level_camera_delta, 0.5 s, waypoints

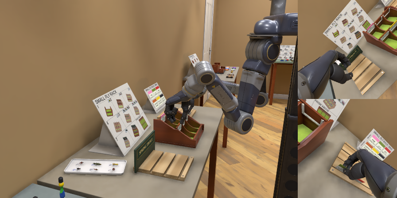R 243 512 1563, -6 100 2, -93 -6 36, 0, tips 15 39 123, 24 51 125, 6 51 125, -10 41 57, -22 41 52. L 114 357 981, 0 100 0, 81 0 -59, 24, tips 15 -27 124, 23 -66 126, 7 -66 125, -10 -40 66, -22 -39 59. Base. Camera 576, 0 26 96, 100 0 0

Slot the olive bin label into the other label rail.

R482411468501500502500t502515494i498492497m499494496r500500499l500500500 L500500500500500500501t500501500i499499500r500500499l500500500
